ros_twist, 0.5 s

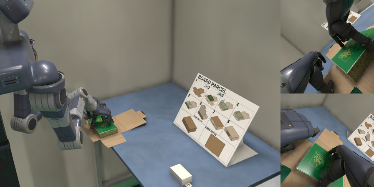R 413 182 30, 0 1 -100, 100 0 0, 75, tips 15 -17 121, 15 103 125, 6 44 69, -10 41 61, -21 40 55. L 442 297 24, 49 -10 -86, -81 32 -50, 43, tips 15 -5 111, 15 -83 115, 6 -44 74, -10 -40 66, -22 -39 60. Base. Camera -107 -1206 955, 42 78 -45, 87 -48 -2

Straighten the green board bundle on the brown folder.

right_twist: {linear: {x: 0.001, y: 0.000, z: 0.007}, angular: {x: -0.01, y: 0.00, z: 0.00}}
right_gripper: {position: 0.058}
right_thumb: {thumb_x: 0.000, thumb_y: 0.000, thumb_z: 0.000}
right_index: {index_x: 0.000, index_y: 0.000, index_z: 0.000}
right_middle: {middle_x: 0.000, middle_y: 0.000, middle_z: 0.000}
right_ring: {ring_x: 0.000, ring_y: 0.000, ring_z: 0.000}
right_little: {little_x: 0.000, little_y: 0.000, little_z: 0.000}
left_twist: {linear: {x: 0.000, y: 0.000, z: 0.000}, angular: {x: 0.00, y: 0.00, z: 0.00}}
left_gripper: {position: 0.048}
left_thumb: {thumb_x: 0.000, thumb_y: 0.000, thumb_z: 0.000}
left_index: {index_x: 0.000, index_y: 0.000, index_z: 0.000}
left_middle: {middle_x: 0.000, middle_y: 0.000, middle_z: 0.000}
left_ring: {ring_x: 0.000, ring_y: 0.000, ring_z: 0.000}
left_little: {little_x: 0.000, little_y: 0.000, little_z: 0.000}
cmd_vel: {linear: {x: 0.000, y: 0.000}, angular: {z: 0.000}}
